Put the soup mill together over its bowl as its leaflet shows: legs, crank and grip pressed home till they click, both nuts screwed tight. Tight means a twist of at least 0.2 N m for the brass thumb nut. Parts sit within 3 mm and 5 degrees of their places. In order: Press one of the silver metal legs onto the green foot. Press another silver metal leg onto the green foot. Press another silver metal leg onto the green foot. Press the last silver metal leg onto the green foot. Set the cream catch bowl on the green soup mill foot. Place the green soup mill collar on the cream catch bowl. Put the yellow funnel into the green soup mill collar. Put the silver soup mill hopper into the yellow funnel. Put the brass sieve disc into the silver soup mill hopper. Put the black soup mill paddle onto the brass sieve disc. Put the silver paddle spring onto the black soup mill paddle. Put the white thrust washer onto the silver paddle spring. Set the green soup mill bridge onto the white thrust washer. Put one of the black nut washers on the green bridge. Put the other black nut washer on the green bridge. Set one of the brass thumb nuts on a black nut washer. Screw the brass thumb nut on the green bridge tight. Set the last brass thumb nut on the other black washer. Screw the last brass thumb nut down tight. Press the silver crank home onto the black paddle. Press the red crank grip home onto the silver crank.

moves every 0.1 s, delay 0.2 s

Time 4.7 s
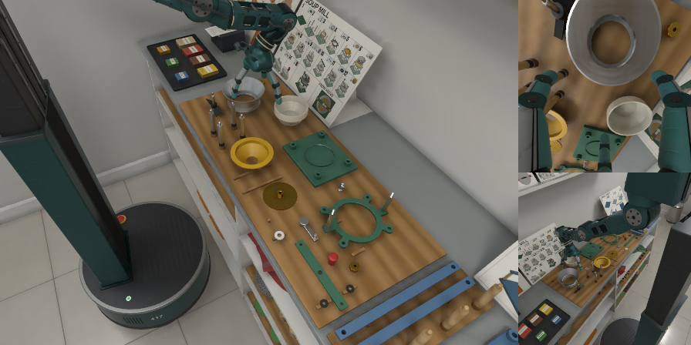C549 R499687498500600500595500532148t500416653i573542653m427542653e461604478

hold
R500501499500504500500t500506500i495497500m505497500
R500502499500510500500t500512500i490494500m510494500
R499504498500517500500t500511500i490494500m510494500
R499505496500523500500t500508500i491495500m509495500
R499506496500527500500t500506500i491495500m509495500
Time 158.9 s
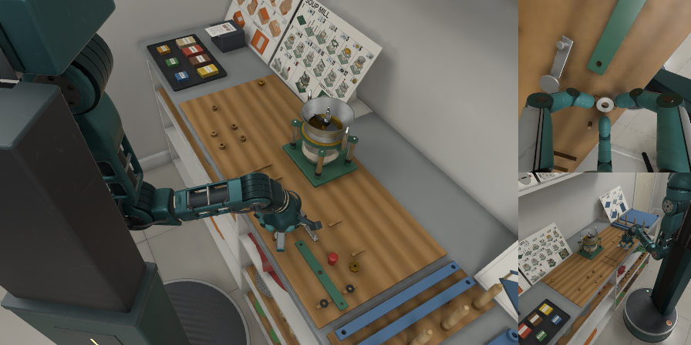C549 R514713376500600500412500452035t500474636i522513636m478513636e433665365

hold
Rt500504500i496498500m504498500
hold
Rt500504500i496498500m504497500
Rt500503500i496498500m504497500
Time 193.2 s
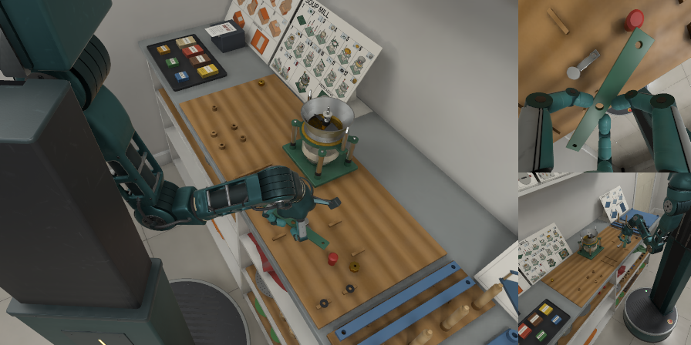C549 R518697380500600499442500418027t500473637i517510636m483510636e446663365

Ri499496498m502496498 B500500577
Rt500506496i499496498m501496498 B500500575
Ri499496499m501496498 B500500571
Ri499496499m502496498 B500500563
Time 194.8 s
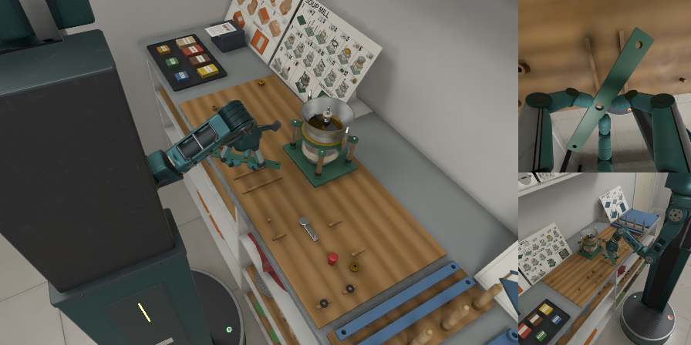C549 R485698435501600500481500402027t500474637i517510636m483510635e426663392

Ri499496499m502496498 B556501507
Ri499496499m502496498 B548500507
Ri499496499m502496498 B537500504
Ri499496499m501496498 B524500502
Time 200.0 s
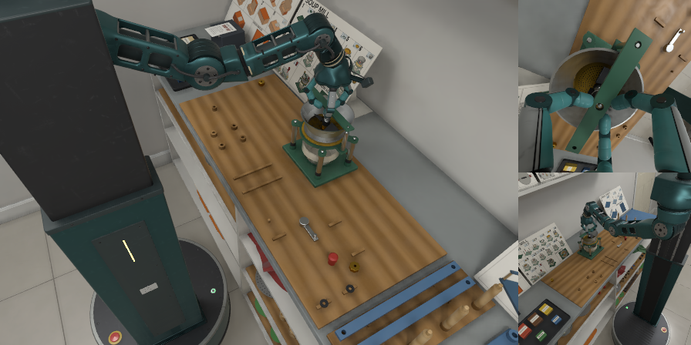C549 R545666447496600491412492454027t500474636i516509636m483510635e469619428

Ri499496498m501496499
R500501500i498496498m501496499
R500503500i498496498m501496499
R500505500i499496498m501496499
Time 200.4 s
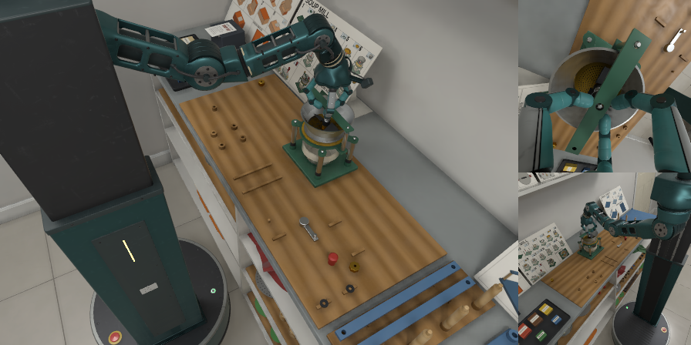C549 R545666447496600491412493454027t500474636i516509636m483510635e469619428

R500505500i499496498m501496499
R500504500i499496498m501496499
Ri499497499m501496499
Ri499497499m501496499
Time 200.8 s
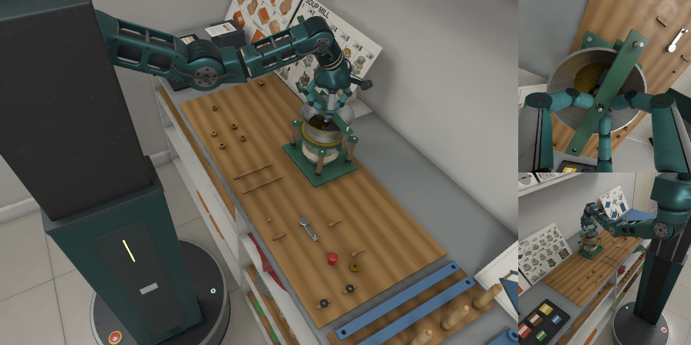C549 R545668447496600491412492454027t500474636i516509636m483510635e469619428

Ri499497499m501496498
Ri499497499m501496498
R500502500i499497499m502496498
R500506500i499497499m501496499
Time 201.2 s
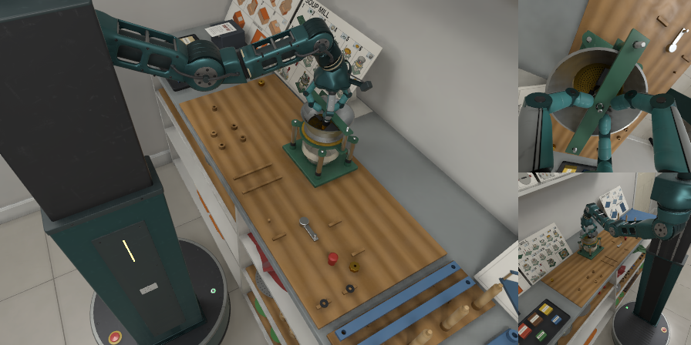C549 R545668447496600491412492454027t500474636i516509636m483510635e469619428

R500506500i499497499m501496499
Ri499497499m502496498
R500503500499500501500i499497499m502496498
Ri499497499m502496498
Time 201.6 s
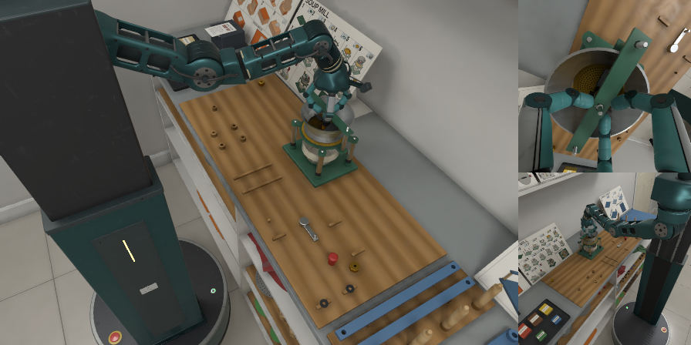C549 R546669447497600491412493454027t500474635i516509636m483510636e468620428

Ri499497499m502496498
R501500500500500500500t500505499i499496499m502496498
Ri499496499m502496498
Ri499496499m502496498
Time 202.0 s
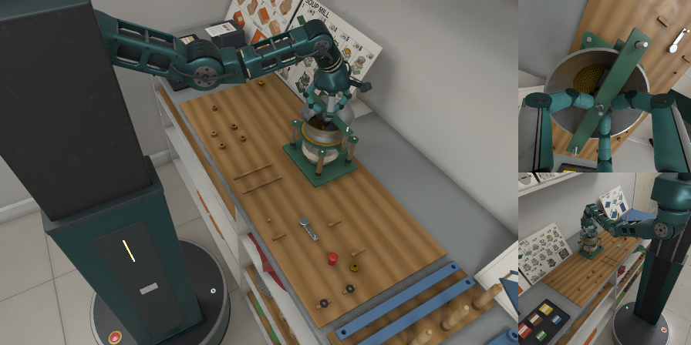C549 R546669447497600491412493454027t500474635i516509636m483510636e468619429

Ri499496499m502496498
Ri499496499m502496498
Rt500503499i499498499m501498499
Rt500501500i500499500m500499500
Rt500499500i501500500m499500500
Rt500498500i502501500m499501500
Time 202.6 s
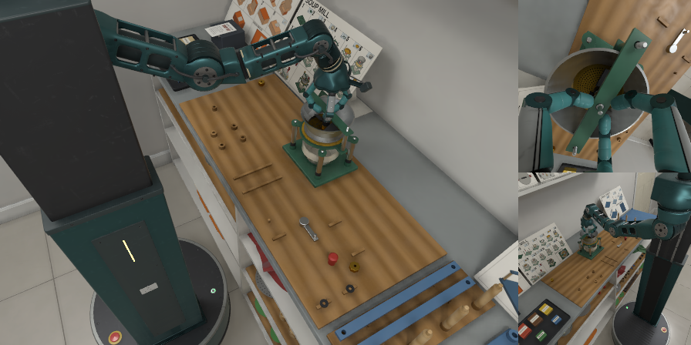C549 R546669447497600491412493454027t500474636i516509636m482510636e468619429

Rt500498500i502501500m498501500
Rt500497500i503502500m497502500
Rt500494502i510506500m492505500
Rt500496500i511506500m491505499
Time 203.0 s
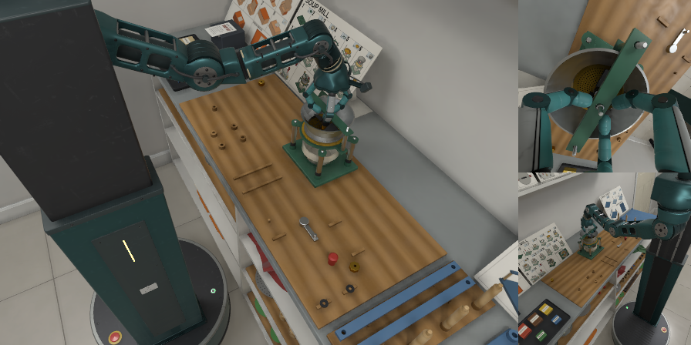C549 R546670446497599491412493454032t500471636i518511636m480511637e468619429

Rt500499500m492505499
Rt500502499i502501500m498501500
R499498500
R499493500500500501500t500501500
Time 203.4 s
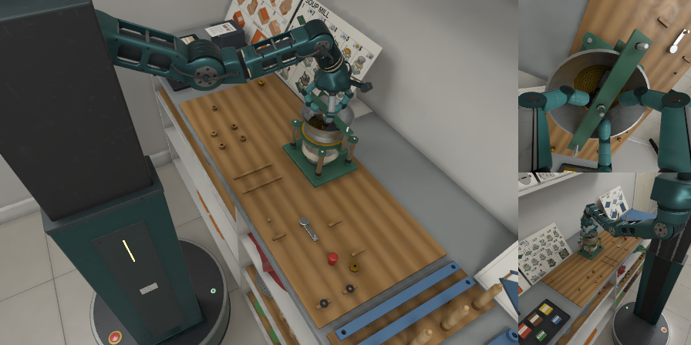C549 R546670447497599491412493454049t500467637i529516636m471517636e469619429

R499486500
R499478500
R499475499
R500477500
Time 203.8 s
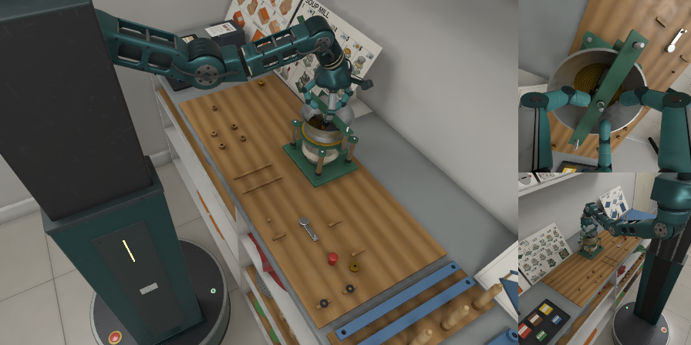C549 R546665447496599491412492454047t500469636i528516636m472516636e469618429

R500483500
hold
R499498500
hold
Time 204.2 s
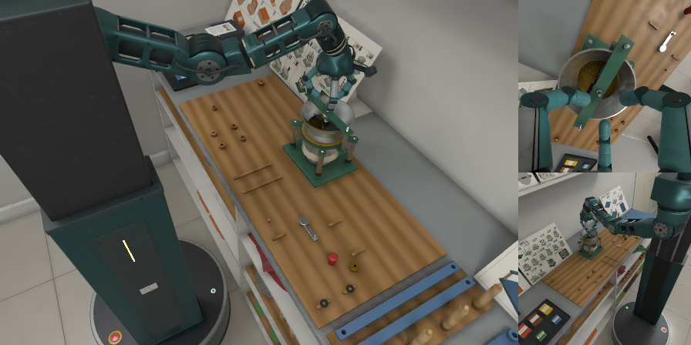C549 R546657447496599491412492454047t500469636i528516636m472516636e470615429

hold
B500500499
B500500495
B500500488
B500500481
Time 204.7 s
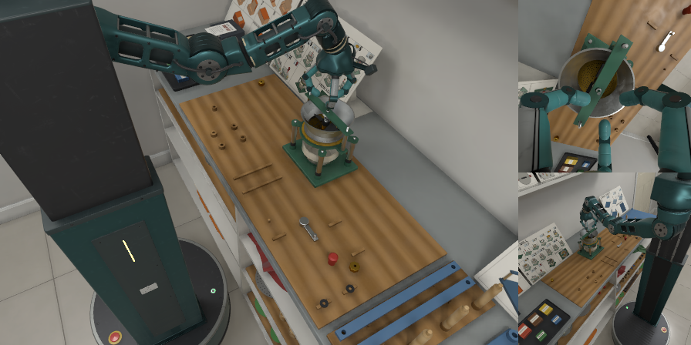C549 R546657446496599491411492455047t500469636i528516636m472516636e471615429

B500500474
R501500499 B500500468
B500500462
R500500499 B500500456
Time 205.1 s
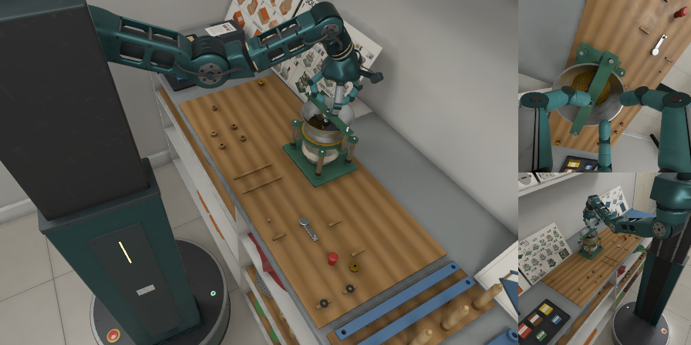C549 R549657436495599491408492461047t500469636i528516636m472516636e473615424

B500500451
R500500499 B500500445
B500500440
B500500435
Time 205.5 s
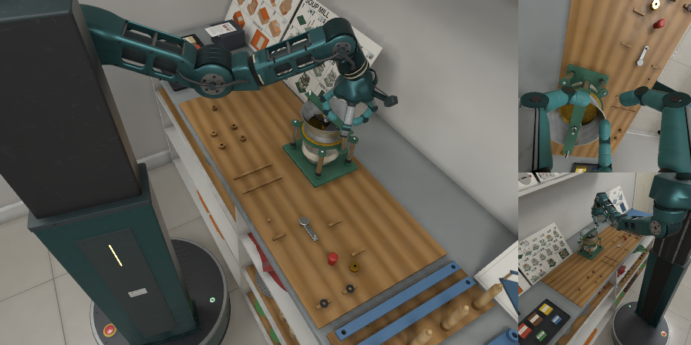C549 R554657415494599492404492474047t500469636i528516636m472516636e477615414

B500500431
B500500427
R499499499 B500500424
B500500421
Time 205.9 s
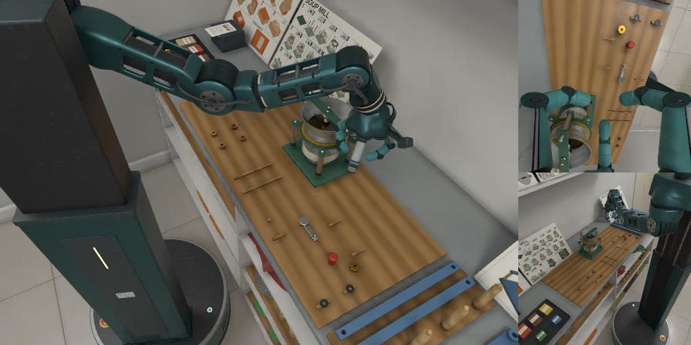C549 R555657384492599493401492494047t500469636i528516636m472516636e479615399

B500500418
B500500415
R500500500 B500500414
B500500413
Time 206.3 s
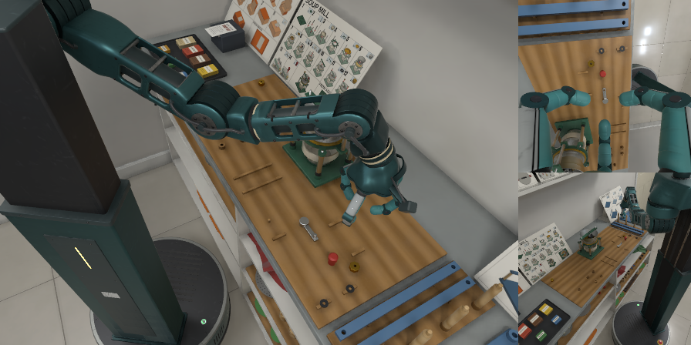C549 R548657348491599495402492518047t500469636i528516636m472516636e478615380

B500500413
B500500412
B500500413
B500500413
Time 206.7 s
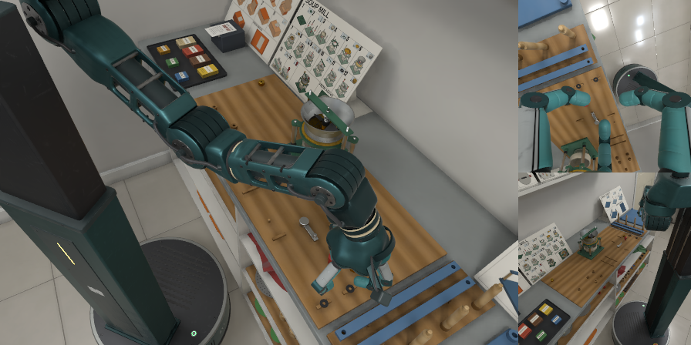C549 R532657313490599498410492542047t500469636i528516636m472516636e473615362

B500500415
B500500417
B500500420
B500500423
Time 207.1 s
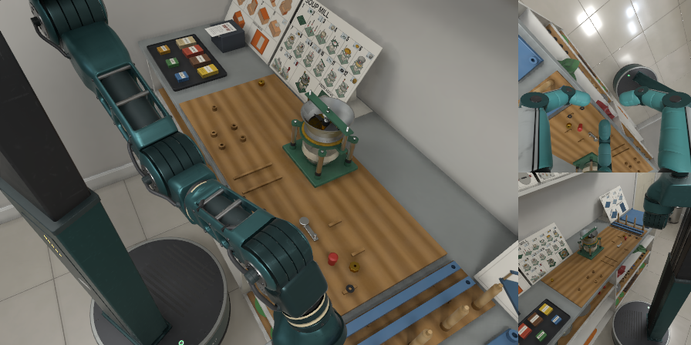C549 R508657283490599500423492563047t500469636i528516636m472516636e463615346

B500500427
B500500431
B500500435
B500500439
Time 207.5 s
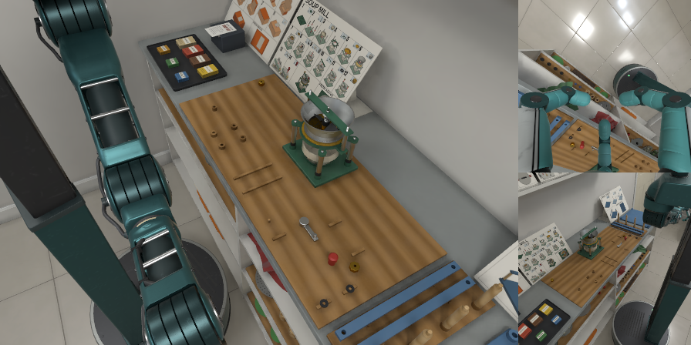C549 R479657261490599503440492580047t500469636i528516636m472516636e451615334

B500500444
R501500501 B500500450
B500500456
B500500462
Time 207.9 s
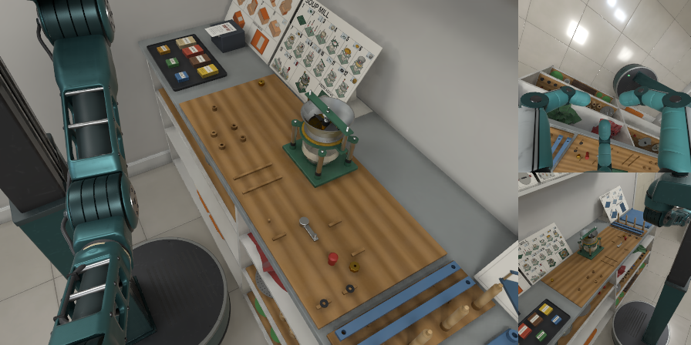C549 R459657252491599504453492588047t500469636i528516636m472516636e440615327

B500500467
B500500474
B500500480
R501500500 B500500487
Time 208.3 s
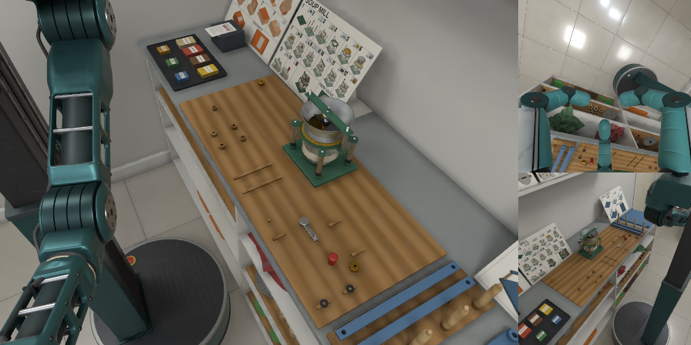C549 R445657247491599505462492592047t500469636i528516636m472516636e434615324

hold
hold
hold
R507503507500498500500t500502500i497498500m503498500 B500500500
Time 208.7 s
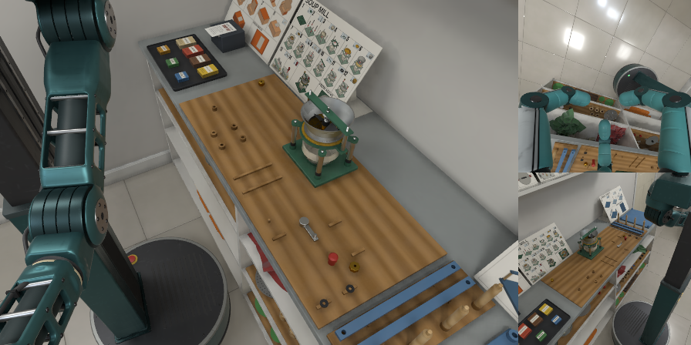C549 R442657246491599505464492593047t500469636i528516636m472516636e432615323

R516507515500496499500t500504500i496498500m504498500
R527512524500493499500t500503500i496498500m504498500
R535515530499491499500t500505500i496498500m504498500
R543519537499488499500t500504500i496498500m504498500
